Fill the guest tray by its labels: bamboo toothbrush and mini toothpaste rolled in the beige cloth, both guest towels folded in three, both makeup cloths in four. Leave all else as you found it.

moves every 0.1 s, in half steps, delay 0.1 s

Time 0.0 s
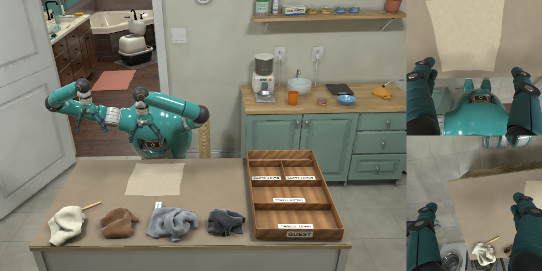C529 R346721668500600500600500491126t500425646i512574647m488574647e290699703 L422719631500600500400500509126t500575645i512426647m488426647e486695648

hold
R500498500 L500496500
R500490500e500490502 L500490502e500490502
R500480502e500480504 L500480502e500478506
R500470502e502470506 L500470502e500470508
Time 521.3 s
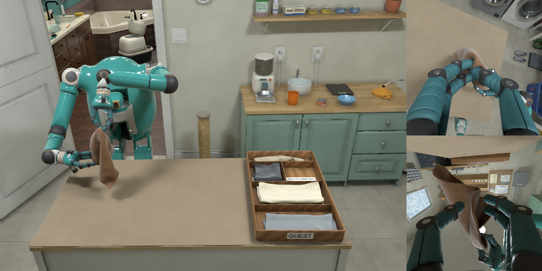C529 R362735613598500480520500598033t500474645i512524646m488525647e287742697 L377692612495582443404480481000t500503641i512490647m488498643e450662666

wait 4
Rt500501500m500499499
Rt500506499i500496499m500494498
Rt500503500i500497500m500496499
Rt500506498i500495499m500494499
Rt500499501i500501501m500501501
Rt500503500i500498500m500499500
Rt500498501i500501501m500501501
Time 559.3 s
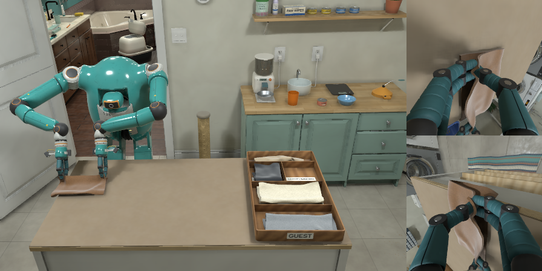C529 R315763622504581442495558581000t500495642i512505644m488506644e249699691 L363763625504581442505442419000t500506646i512497646m488496647e434697664

L500504502
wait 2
Ri500487494 Lt500475485m500519490
R500498500t500511494i500492496m500492496 L502498500t500481489i500513493m500514492
R498496500t500497500i500504500m500503500 L502496502t500499497i500497499m500498498
R498492502t500491503i500508502m500508502 L502492502t500502499i500496500m500497499
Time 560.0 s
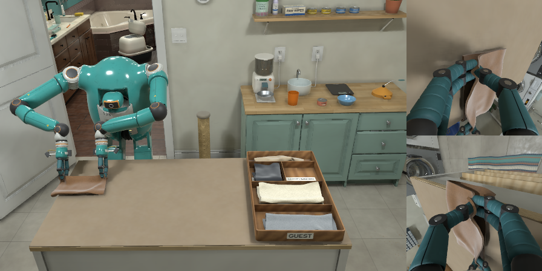C529 R315763622504581442494559581000t500495643i512505644m488506644e248699691 L364763625504581442505442419000t500506646i512497646m488496647e434697664

R498482506t500484503i500515502m500514502 L502482506502498500500t500512500i500486501m500488500
R498472508504500500500t500488503i500511502m500510502 L502472508504498500500t500507500i500492501m500494500e504476496
R498460510508500500500t500491501i500509501m500508501 L502460512506500500500t500513500i500486500m500486500
R496454512510502500500 L502454512508502500500t500504500i500496500m500496500
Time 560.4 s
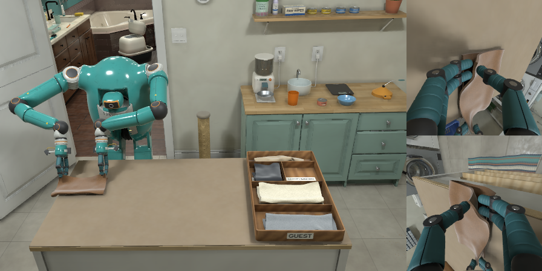C529 R314759623504582442494558581018t500482645i512517646m488517646e247696692 L364759626504582443506443418010t500514645i512487647m488487646e435695664

R492466508510504496500 L502460506508502500500t500506500i500494500m500494500
R490476500512506492500t500498500m500502500 L502466500506504500500i500497500m500497500
R488480496514508488500t500499500i500501500 L502472496506504500500
R488480496516510486500t500499500i500501500 L506474494506504502500t500502500i500498500m500497500
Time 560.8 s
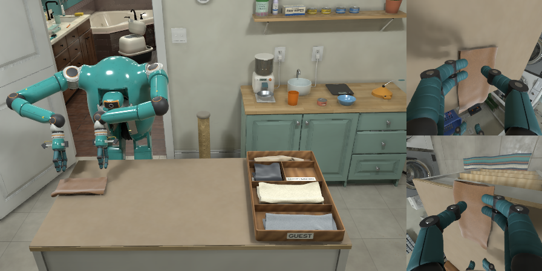C529 R313752625505586449498551586025t500478646i512521647m488520647e246690692 L364751628503585447504447415023t500521645i512480647m488481646e437689663

R486484496518510484500t500499500m500501500 L508476494506504502500
R486484494518512482500i500501500m500501500 L508478494506506500500i500499500
R484486494520514480500t500499500i500501500 L508478490504506500500t500501500i500499500
R482486494522514480500t500499500i500501500m500501500 L510480490504504500500t500501500i500499500m500499500
